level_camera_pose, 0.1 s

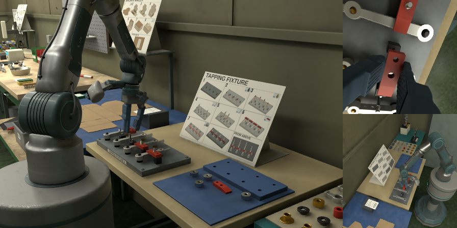R -178 472 1424, -12 99 -9, -83 -15 -54, 22. Base. Camera 560, -1 28 96, 100 3 0
R456618606488599491417485446022 B500500500

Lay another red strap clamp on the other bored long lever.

R456618607487599492417485446000
